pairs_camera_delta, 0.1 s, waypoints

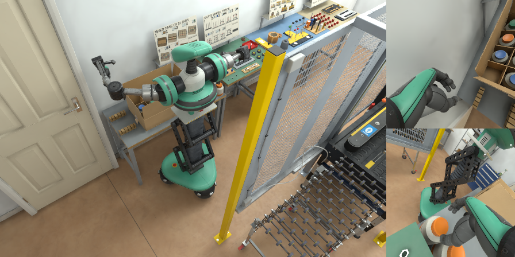R 237 -427 2413, -3 68 73, -41 66 -63, 65, tips 15 7 124, 23 87 126, 7 87 125, -10 41 66, -21 39 59. L -654 -376 2080, 2 81 59, 10 58 -81, 17, tips 15 -31 124, 24 -62 125, 6 -63 125, -10 -40 66, -21 -39 59. Base. Camera 1765, 1 -63 -78

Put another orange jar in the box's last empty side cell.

R: position x=+0 y=+9 z=+12 rotation rx=+0.0 ry=-0.2 rz=-0.1 grip=-1 thumb thumb_x=+0 thumb_y=+0 thumb_z=+0 index index_x=+0 index_y=+0 index_z=+0 middle middle_x=+0 middle_y=+0 middle_z=+0 ring ring_x=+0 ring_y=+0 ring_z=+0 little little_x=+0 little_y=+0 little_z=-1 | L: position x=+0 y=+0 z=-1 rotation rx=+0.1 ry=+0.0 rz=+0.2 grip=+1 thumb thumb_x=+0 thumb_y=+0 thumb_z=+1 index index_x=+0 index_y=+0 index_z=+0 middle middle_x=+1 middle_y=+0 middle_z=+0 ring ring_x=+0 ring_y=+0 ring_z=+0 little little_x=+1 little_y=+0 little_z=-1 | base forward=+0 left=+0 turn_left=+0.0
